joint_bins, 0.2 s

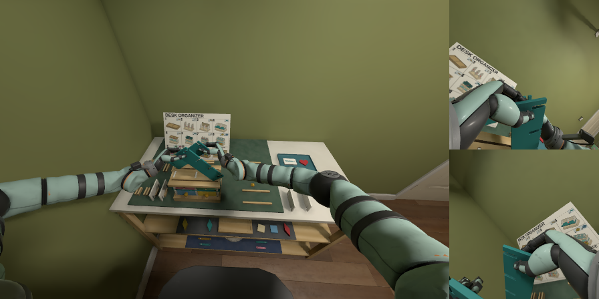R joints 64 20 -85 64 -78 -31 -104, 559 125 1102, 4 100 0, 100 -4 6, 1, tips 13 32 104, 18 45 105, 3 45 105. L joints 50 69 -83 98 -103 -42 -75, 489 178 1131, 7 -100 1, -99 -8 -7, 0, tips 13 -33 104, 18 -46 106, 3 -46 105. Torso joints 406. Base. Camera 82 5 1544, 73 3 -68, 4 -100 0

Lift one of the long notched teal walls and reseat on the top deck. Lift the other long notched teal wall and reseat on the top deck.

128 128 128 128 128 128 128 0 128 128 128 128 128 128 128 128 128 128 128 128 128 128 128 129 0 128 128 128 128 128 128 128 128 128 128 128 128 128
